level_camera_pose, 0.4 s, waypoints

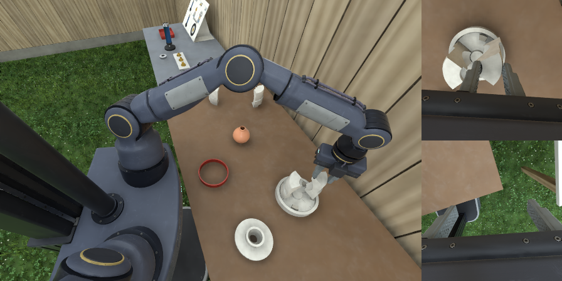R 128 426 -207, 0 100 0, 8 0 -100, 110. L 344 541 274, 0 100 0, 90 0 -44, 34. Base. Camera 681, -1 79 62, 100 2 0
R532606198500600500508500400110 L586635319500600500590500456034 B500500500

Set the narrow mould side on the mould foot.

L586636313500600500595500468029
